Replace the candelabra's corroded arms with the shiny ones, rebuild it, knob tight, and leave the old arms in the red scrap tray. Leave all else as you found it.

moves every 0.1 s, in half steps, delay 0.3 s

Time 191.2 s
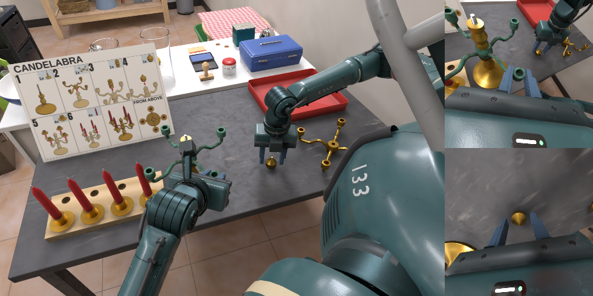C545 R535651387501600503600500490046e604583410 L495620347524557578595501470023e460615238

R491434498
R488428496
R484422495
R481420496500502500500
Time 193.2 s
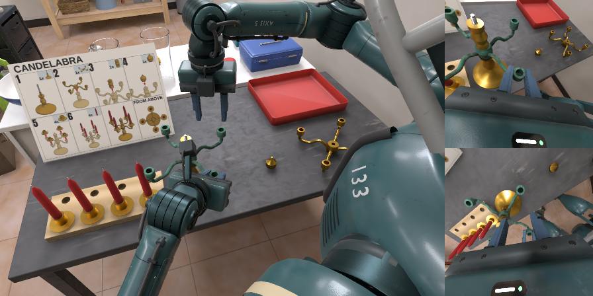C545 R492597371502600502599499489046e561557399 L495620347524557579595501470023e459616238

R473532489
R488538496
R496538499
R500536500
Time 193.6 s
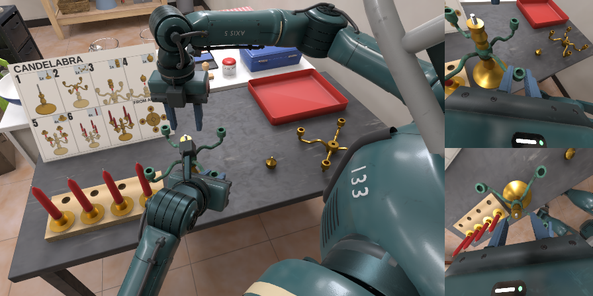C545 R479600366502600503599499489046e549557389 L495620347524557578595501470023e459616238

R502530501
R502520501
R500512500
R500506500
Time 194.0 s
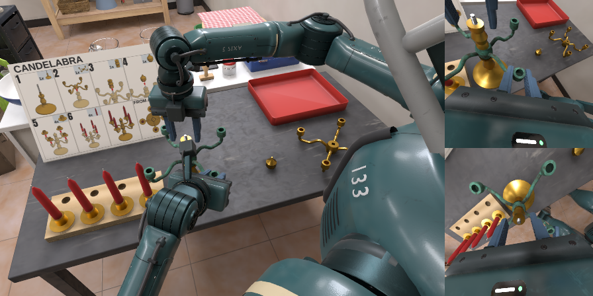C545 R478608366501600503599499489046e548561389 L495620347524557578595501470023e459616238

hold
hold
R498500499500500500491
R500500497500500500460
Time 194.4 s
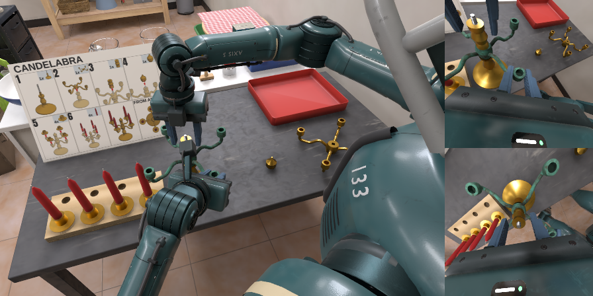C545 R479611366501600503599499489046e548563390 L495620347524557578595501470023e459616238

R500500497500500500460
R500500500500500500463
hold
R500500500
hold
